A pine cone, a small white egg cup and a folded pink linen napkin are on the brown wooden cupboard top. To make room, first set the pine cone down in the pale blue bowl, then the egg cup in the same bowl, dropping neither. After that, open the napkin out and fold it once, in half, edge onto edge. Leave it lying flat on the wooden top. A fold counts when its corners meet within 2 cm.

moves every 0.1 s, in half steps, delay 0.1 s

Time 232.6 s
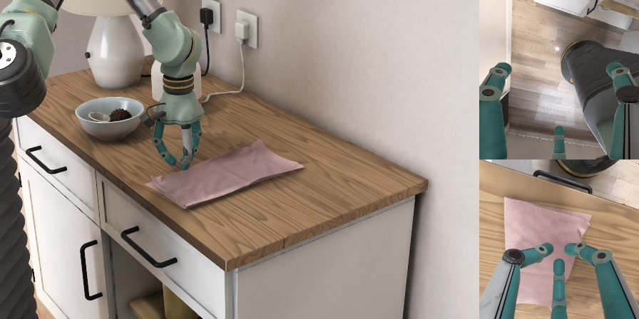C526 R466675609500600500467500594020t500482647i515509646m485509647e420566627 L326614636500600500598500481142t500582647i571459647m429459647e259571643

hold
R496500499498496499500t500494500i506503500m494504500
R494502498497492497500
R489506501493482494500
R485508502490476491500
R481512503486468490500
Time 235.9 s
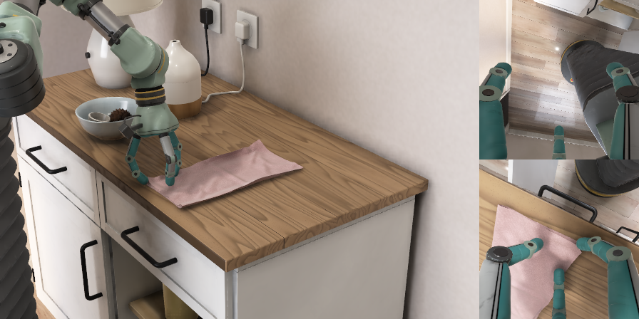C526 R456684609511597478457524587062t500464647i535520646m465520646e397582635 L326614636500600500598500481142t500582647i571459647m429459647e259571643

R497502495
Ri502502500m496504501
Ri501501500m498503501
Ri500501500m499502501
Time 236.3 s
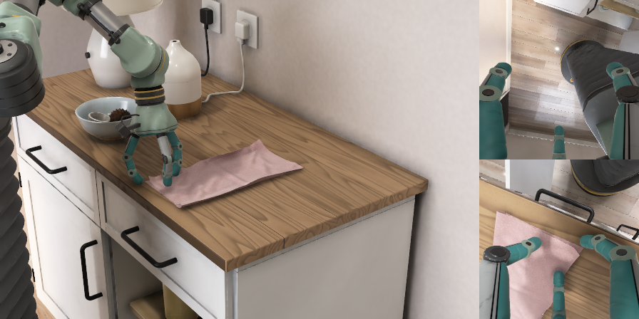C526 R455684609510597478460524588068t500462647i538522646m462521646e397582635 L326614636500600500598500482142t500582647i571459647m429459647e259571643

Ri499500500m500502501
Ri498500501m501501502
Ri497499501m502501502
Ri496499500m503501501
R501494496i496499500m503500501
R501484496t500505500i496498500m504499500
R505468495504504501500t500513500i490494500m511494500
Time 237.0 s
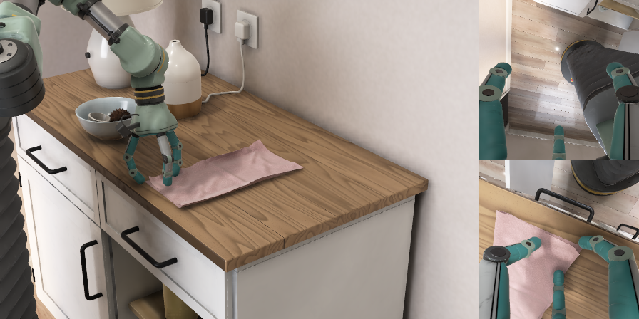C526 R455683609510597478460524588064t500462647i534521647m464521648e397581635 L326614636500600500598500482142t500582647i571459647m429459647e259571643

R511458497508508502500t500513500i489493500m512493499
R521460497515518504500t500506499i489493499m512493499
R530472497521524506500t500505499i495496499m506496499
R538482497527530507500t500503500i496497500m505497500e584458480
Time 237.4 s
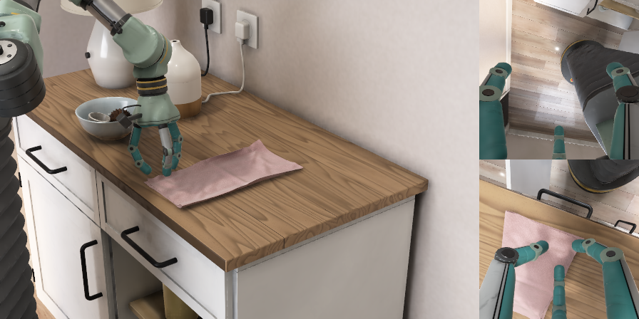C526 R457677609507598483466518592038t500474647i523514647m476514647e402574632 L326614636500600500598500481142t500582647i571459647m429459647e259571643

R538488497527530507500t500507498i493496497m507496497
R532492498523524508500t500501500i498499500m503498500
R521494497515516506500t500507497i491495496m509495496
R511496499510508503500t500498501i502501501m499501501
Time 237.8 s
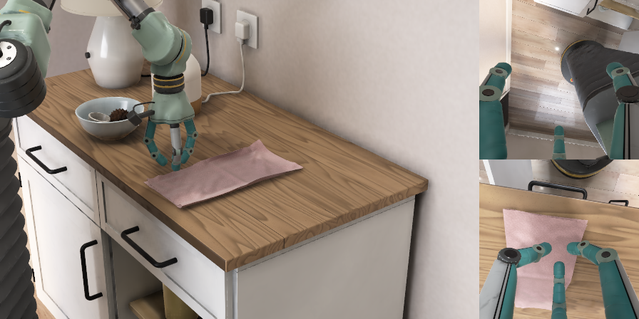C526 R463675609501600497481503598027t500479646i519511645m481511646e416568629 L326614636500600500598500481142t500582647i571459647m429459647e259571643

R502496499504504501500m498501501
hold
hold
R501498498
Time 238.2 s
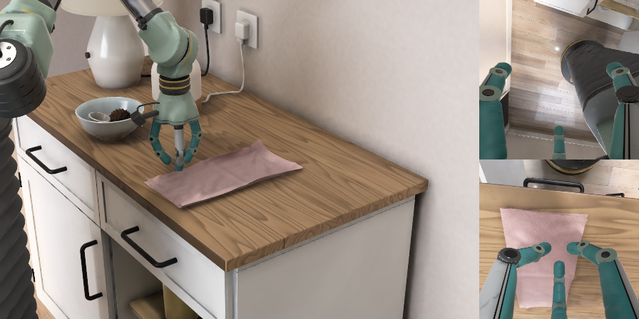C526 R464675609500600500484500599028t500478646i519511646m481511646e417568628 L326614636500600500598500482142t500582647i571459647m429459647e259571643

hold
hold
hold
R501500498
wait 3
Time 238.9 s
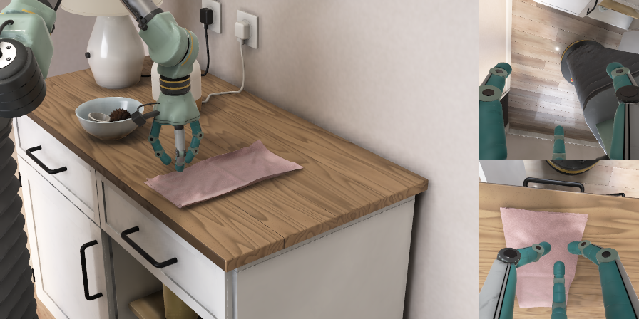C526 R465675609500600500484500599030t500477646i520511646m480511646e418568628 L326614636500600500598500481142t500582647i571459647m429459647e259571643

R511498507500494500500t500504500i497499500m503498500
R524498519500488500500i497498500
R550500540500476500500t500501500i500500501m501500500
R570502556500468500500t500506498i492495497m508495497
R584502567500462500500t500501500i499499500m501499500
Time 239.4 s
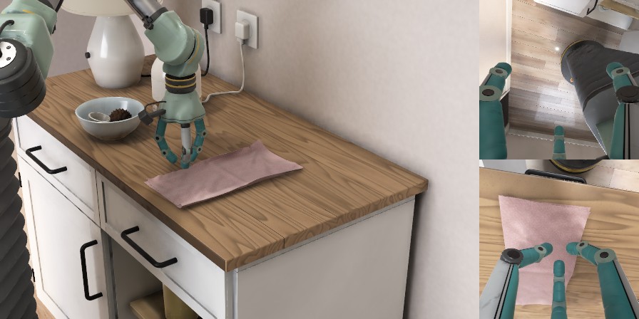C526 R468675613500600500477500597024t500480646i518510646m483510646e419569628 L326614636500600500598500481142t500582647i571459647m429459647e259571643

R582502567500462500500t500505498i494496497m506496497e552526497
R567500553502468499500t500498501i502501501m497502501e544522497
R546500537502478499500e534516496
R524498519502488499500i503502502e516514500
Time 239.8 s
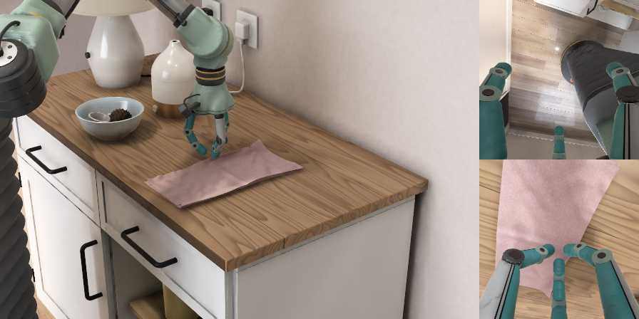C526 R484676625499600500454500589017t500483646i514508645m486508645e429574628 L327614636500600500598500482142t500582647i571459647m429459647e259571643

hold
hold
hold
hold
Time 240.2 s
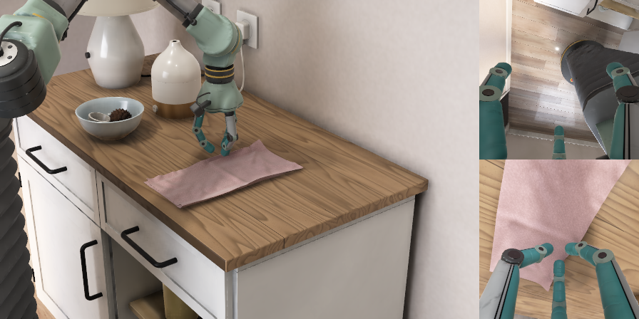C526 R486676627500600500451500587022t500481646i517509646m483510646e430574628 L326614636500600500598500482142t500582647i571459647m429459647e259571643

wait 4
R494500498497498497500t500504500i496498500m503498500
R490502497491496494500
R484508498485490488500t500503500
R478514498480488482500t500505498i493496497m507496497
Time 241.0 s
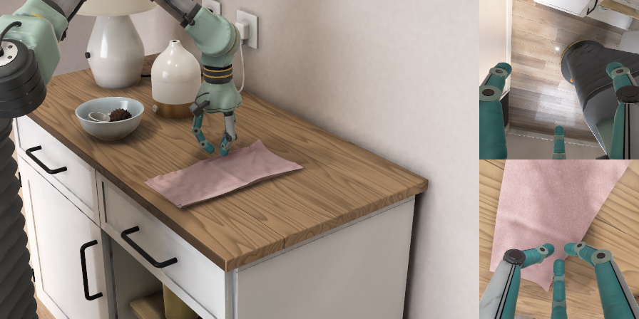C526 R485677627502600497450503587016t500485646i514508647m486508646e426576630 L327614636500600500598500481142t500582647i571459647m429459647e259571643

R474522497478486480500t500500501i499500500m501499500
R476526498478488482500t500499501m500500501
R485528496483490487500t500498501i503502501
R490528497490494491500i502501501
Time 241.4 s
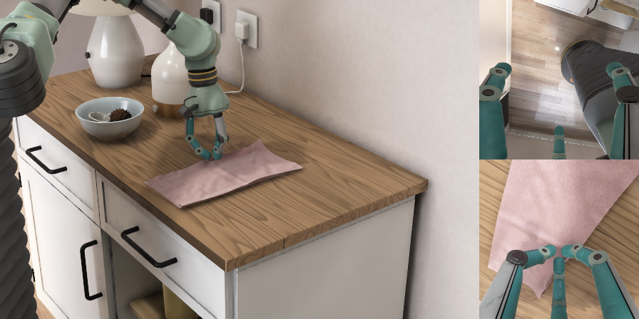C526 R482680627513598486445518582011t500486647i511507646m488507646e416582634 L326614636500600500598500481142t500582647i571459647m429459647e259571643

R497520497
R499512498
hold
hold
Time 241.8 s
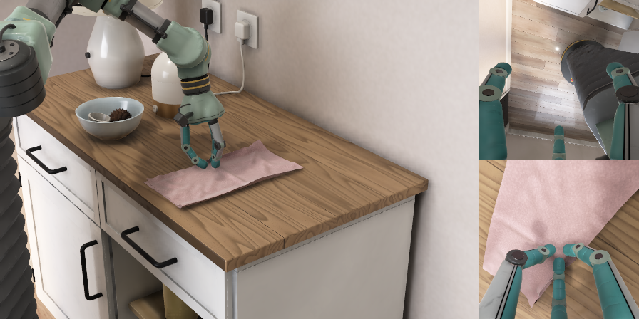C526 R481684626517597482444524579014t500485647i513507646m487507647e413587636 L326614636500600500598500481142t500582647i571459647m429459647e259571643

hold
hold
R502500499t500497500i504502500m498501500
R506500500499498502500t500496500i505503500m497502500
R509500498t500495500i507504501m496503500
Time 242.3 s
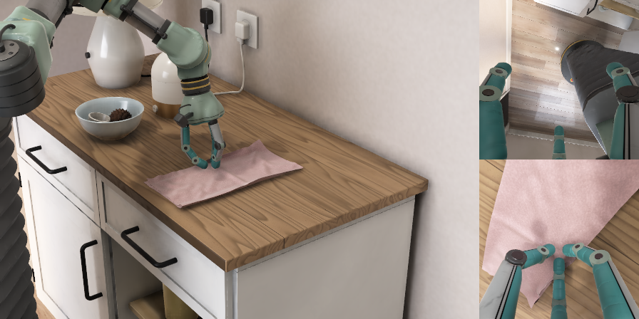C526 R481685626516597482444524579017t500483647i514508646m486508646e413588636 L326614636500600500598500482142t500582647i571459647m429459647e259571643

R509498498i507504501m495503500
R506498500500498500500t500496500i508505501m493504500
R506498500t500496500i509505501m494503500
R506498500498498499500t500495500i510506501m495503500
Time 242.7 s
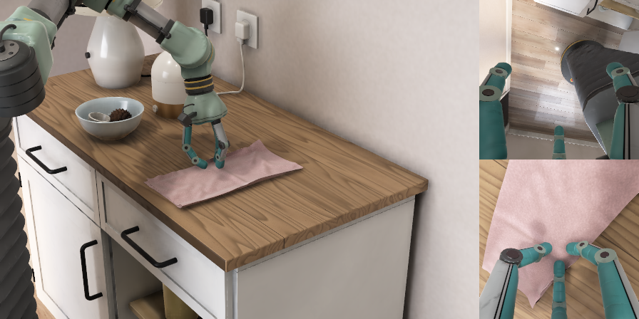C526 R482684627516597482442524578029t500478647i520511645m481511646e415588636 L326614636500600500598500482142t500582647i571459647m429459647e259571643

R507498498t500495500i510506502m496502501
R506498500499498502500t500496500i509506502m496502501
R506500500t500495500i510506501m496502500
R508500500t500496500i509506501m496502500
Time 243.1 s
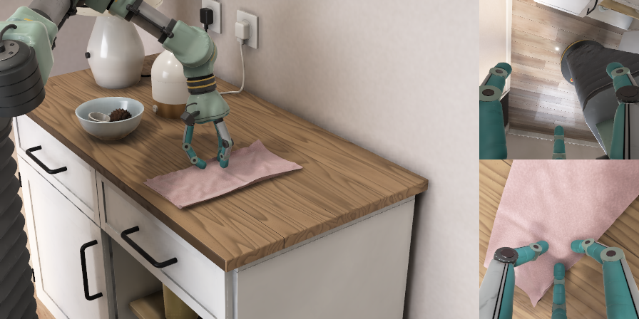C526 R484684627516597482441524577041t500472647i526515646m477514647e416588636 L326614636500600500598500481142t500582647i571459647m429459647e259571643

R506500500t500496500i509506501m495502500
R506500500t500496500i508506501m496502500
R506500500t500495500i509507501m495503500
R506500500
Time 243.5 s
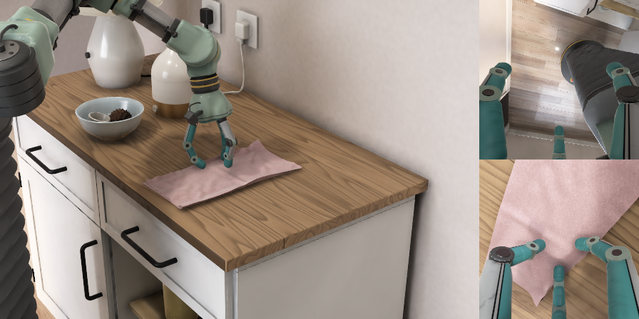C526 R485684627515597482441524577052t500467647i532518646m472516646e417588635 L326614636500600500598500481142t500582647i571459647m429459647e259571643

R506500500500498500500t500495500i508507501m496503500
R506500500t500496500i507506501m497502500
R506500500t500495500i508507501m495503500
R506500500t500496500
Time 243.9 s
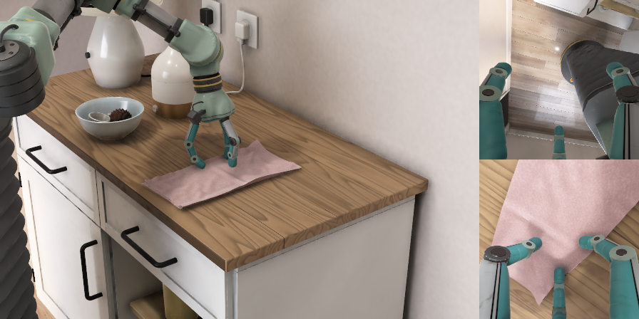C526 R486684627515597482440524577063t500462647i537521646m468519646e418588635 L326614636500600500598500482142t500582647i571459647m429459647e259571643

R506500500t500495500i508507501m495503500
R504500499
R504500499t500495500i507507501m495502500
R504500499i506506501
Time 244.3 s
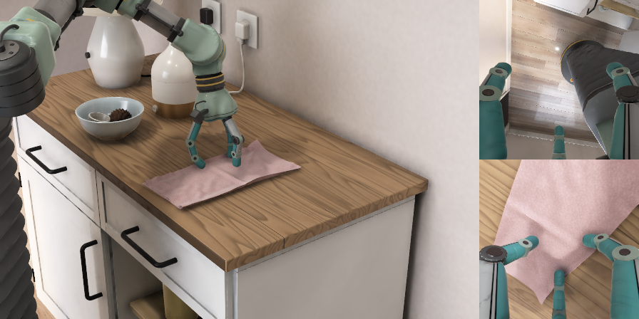C526 R488683628515597482440524577073t500457647i542524646m463522646e419589635 L326614636500600500598500482142t500582647i571459647m429459647e259571643

R506500500t500495500i507506501m496502500
R506502500i506506500m497502500
R506502500t500495500i507506500m496503500e508506500
R506502500i506506500m496503500e508506500
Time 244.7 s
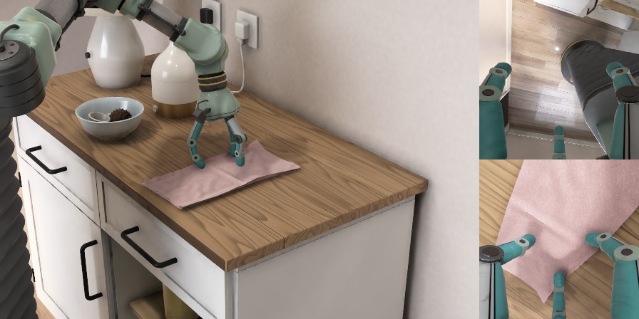C526 R489683628515597482440524577083t500452647i546526647m459524646e421589635 L326614636500600500598500482142t500582647i571459647m429459647e259571643

R506500500t500495500i507506500m495503500e506504500
R506500500i506506500
R506500500t500495500i507506500m496502500
R506500500t500496500m496502500
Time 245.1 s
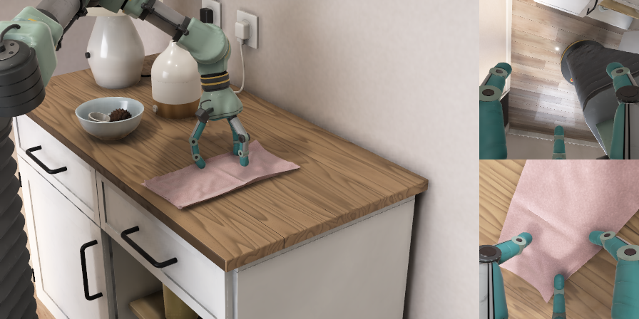C526 R490683628515597482440524577094t500447647i551529647m454526646e422588634 L326614636500600500598500481142t500582647i571459647m429459647e259571643

R506500500t500495500i506506499m495503500
R506500500t500496500i505505499
R506500500t500495500i505505499m496503500
R506500500498498499500i504504500m496502500
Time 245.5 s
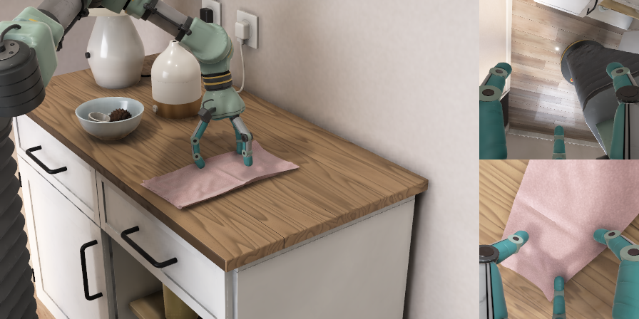C526 R491683628515597482440524577105t500441647i556533646m450529647e423589634 L326614636500600500598500482142t500582647i571459647m429459647e259571643

R506500500t500496500i504504500m496502500
R506500500t500496500i504504500m496502500
R507500498t500496500m495503500
R507500498t500496500i504503500m493504500
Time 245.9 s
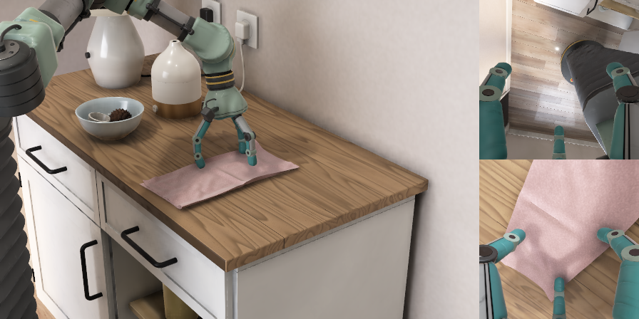C526 R492683629515597481440524576112t500437647i559535646m448531647e424589634 L326614636500600500598500482142t500582647i571459647m429459647e259571643

R506500500t500497500i503502500m492504500
R506500500t500496500i505502500m489505499
R508500500i504501500m489504499
R508500500t500495500i505501500m488505498
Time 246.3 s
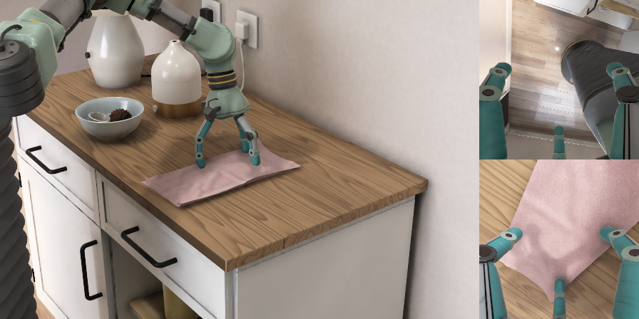C526 R494683629515597481440524576123t500432647i562538646m441535647e425590634 L326614636500600500598500481142t500582647i571459647m429459647e259571643

R508500500m489504498
R506498500t500495500i506501500m488505498
R506498500m490504498
Ri504501499m493503498
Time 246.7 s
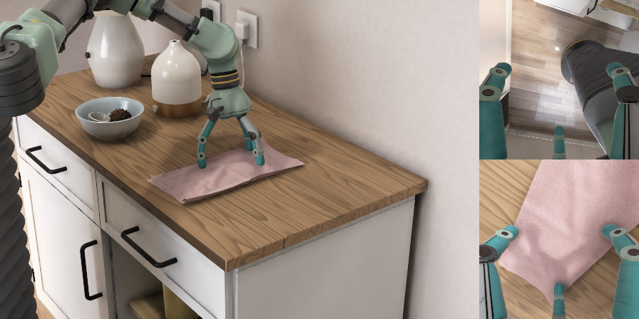C526 R495683629515597481440524576136t500427647i567539646m431539646e426590634 L326614636500600500598500482142t500582647i571459647m429459647e259571643

Ri501500500m503499501
Ri499499500m506497502
Ri498499500m507497502
Ri497498500m505498501
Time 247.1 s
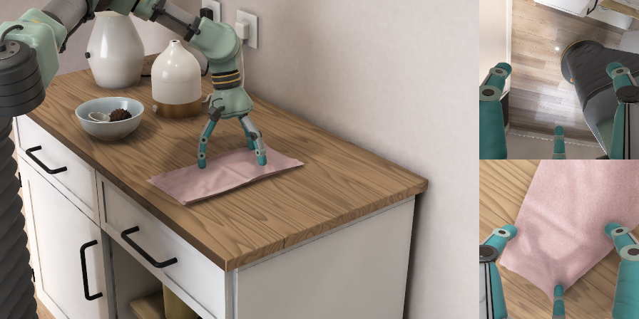C526 R496683629515597481440524576137t500426647i568538646m432538646e426590634 L326614636500600500598500481142t500582647i571459647m429459647e259571643

Ri497499500m505498500
hold
Rm503499500
hold
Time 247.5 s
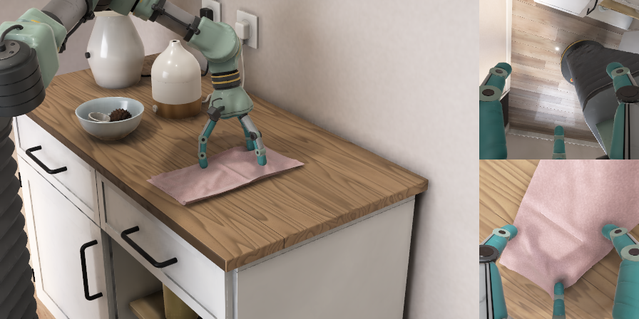C526 R495683629515597481440524576132t500426647i565537646m437536646e426590634 L326614636500600500598500481142t500582647i571459647m429459647e259571643

Ri499500501
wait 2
R501490498m500501501
R501482498
R501464498504504501500m499501500
R501452498506508502500m499500500
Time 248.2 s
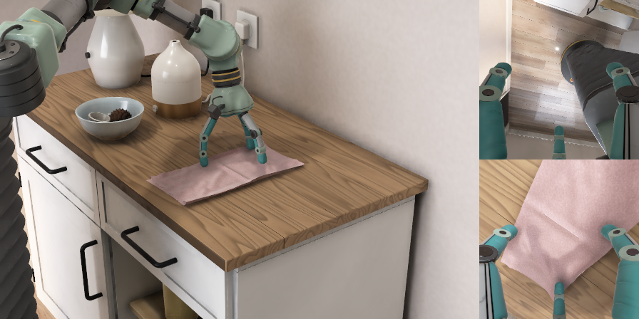C526 R496681629515597481440524576132t500426647i565537647m437537647e426590634 L326614636500600500598500481142t500582647i571459647m429459647e259571643

R507446498510516503500
R509450498515524506500
R513458497519532507500e534466480
R515460498520538509500
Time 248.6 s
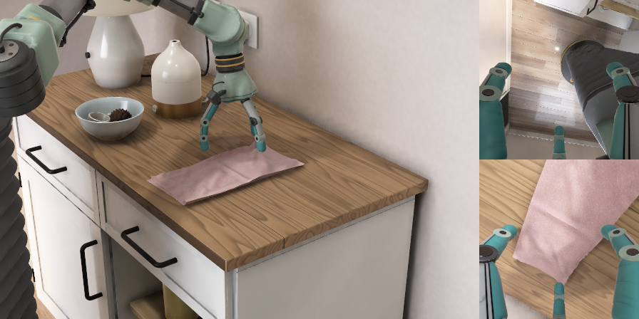C526 R497672629510599488450516585133t500426647i564537647m436537647e429582631 L326614636500600500598500481142t500582647i571459647m429459647e259571643

R517464498520538511500
R515464498518536511500
R513472499514530510500
R506478500511522507500
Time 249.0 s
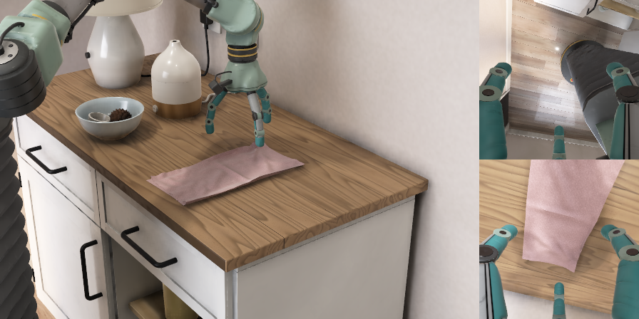C526 R500666630502600497470503595133t500426647i564537647m436537647e435577627 L327614636500600500598500481142t500582647i571459647m429459647e259571643

hold
R500492500504504501500
hold
hold
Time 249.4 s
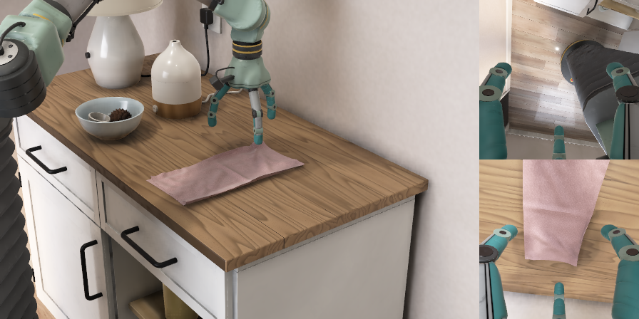C526 R500665630500600500475500597133t500426647i564537647m436537647e436576626 L326614636500600500598500482142t500582647i571459647m429459647e259571643

R492492492
R486484484
R473470470
R460460456500500500500
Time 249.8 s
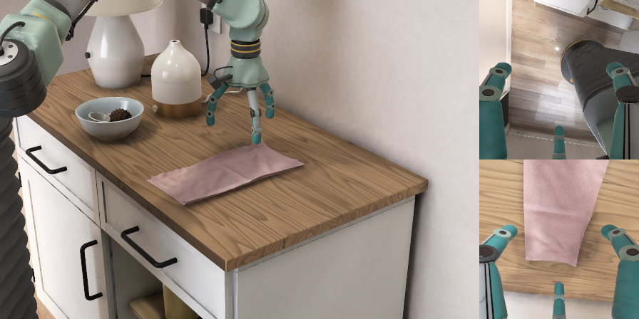C526 R499664629500600500475500597133t500426647i564537647m436537647e436575626 L327614636500600500598500482142t500582647i571459647m429459647e259571643

R447446443e458438485
R437438432e452428479
R430432426e447424474
R429432424
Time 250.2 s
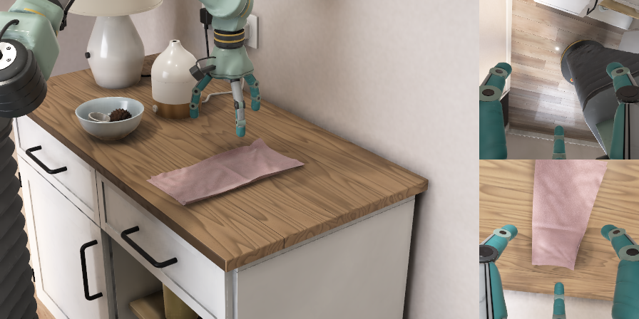C526 R490655619500600501475500597133t500426647i564537647m436537647e429564623 L326614636500600500598500481142t500582647i571459647m429459647e259571643

R429432424
R430434426
R439438432
R447448443
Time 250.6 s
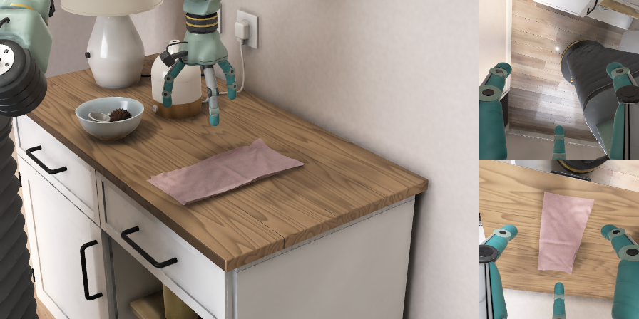C526 R477643606501600501475500597133t500426647i564537647m436537647e418551617 L326614636500600500598500481142t500582647i571459647m429459647e259571643

R462462457e467468475
R475474471e478478482
R488486484
hold
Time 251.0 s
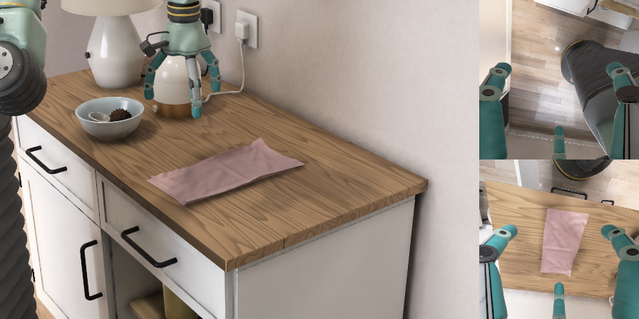C526 R470636598500600500475500597133t500426647i564537647m436537647e411544612 L326614636500600500598500481142t500582647i571459647m429459647e259571643

hold
hold
hold
hold
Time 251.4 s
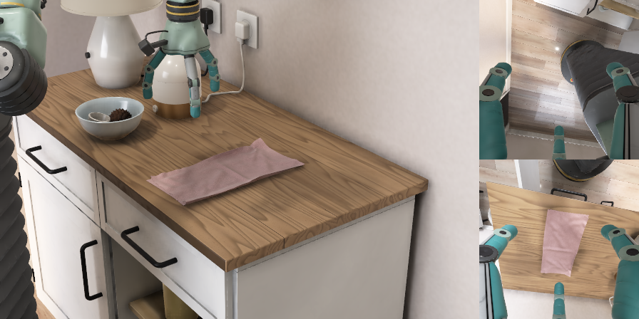C526 R470636598500600500475500597133t500426647i564537647m436537647e410543612 L326614636500600500598500482142t500582647i571459647m429459647e259571643

hold
hold
hold
hold
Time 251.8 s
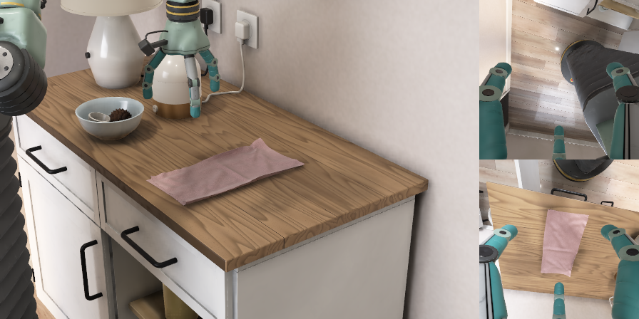C526 R470636598500600500475500597133t500426647i564537647m436537647e411543612 L326614636500600500598500481142t500582647i571459647m429459647e259571643

hold
hold
hold
hold
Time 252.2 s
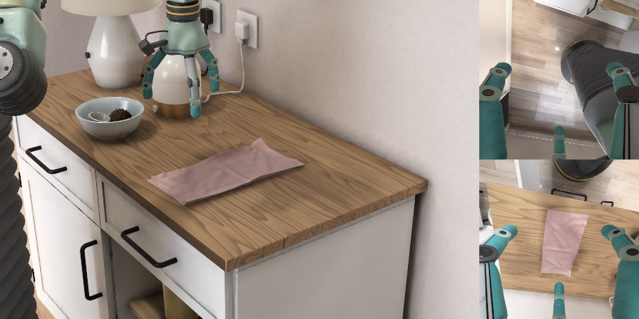C526 R470636598500600500475500597133t500426647i564537647m436537647e411543612 L326614636500600500598500481142t500582647i571459647m429459647e259571643

done
